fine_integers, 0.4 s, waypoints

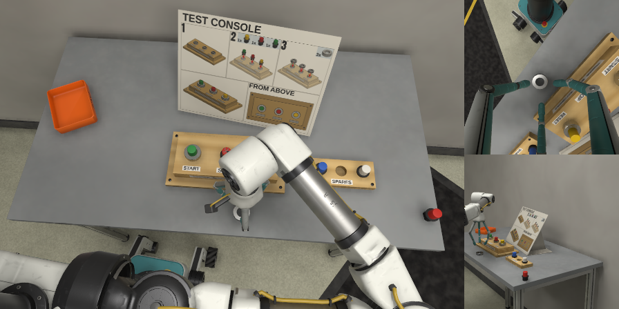R 299 -303 81, 0 0 -100, 97 24 1, 58, tips 0 -35 199, 31 18 199, -31 18 199. Base. Camera 116 -313 871, 37 7 -93, 17 -98 0
29872,-30292,8063,19319,24756,87,5827,0,-3548,19915,3088,1768,19904,-3083,1769,19905,0,0,0

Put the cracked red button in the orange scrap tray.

37812,-26602,12761,19330,24778,25,5892,0,-3593,19865,3094,1845,19897,-3096,1769,19899,-6,5,0
